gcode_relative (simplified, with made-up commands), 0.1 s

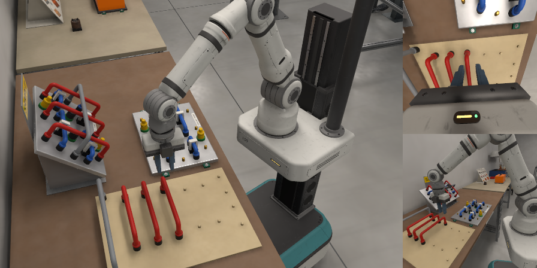R 569 29 118, 0 -1 -100, -94 35 0, 27. Base. Camera 1025 783 978, -47 -60 -64, -79 62 0

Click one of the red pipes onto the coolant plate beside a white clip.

G91 G1 X9.3 Y19.0 Z-0.6
